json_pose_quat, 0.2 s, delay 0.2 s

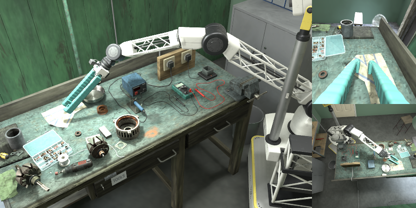R -232 1362 78, -40 64 -66, 85 53 0, 31. Camera -1452 581 1199, 75 17 -64, 20 -98 -3
{"arm": {"position": [-0.232, 1.362, 0.078], "rotation": [0.362, -0.440, -0.797, -0.201], "gripper": 0.031}}

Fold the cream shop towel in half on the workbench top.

{"arm": {"position": [-0.296, 1.357, 0.059], "rotation": [0.394, -0.422, -0.789, -0.210]}}
